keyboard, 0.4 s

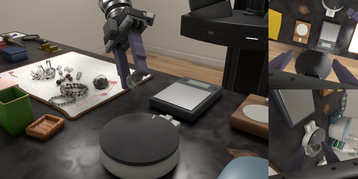R -6 200 454, 18 59 -78, 55 -72 -42, 47. L 227 26 509, 0 100 0, -76 0 65, 110. Camera 292, -1 45 89, 100 3 0

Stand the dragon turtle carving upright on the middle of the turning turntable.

R> d5 f5 s60 k11 q11 j28 x9
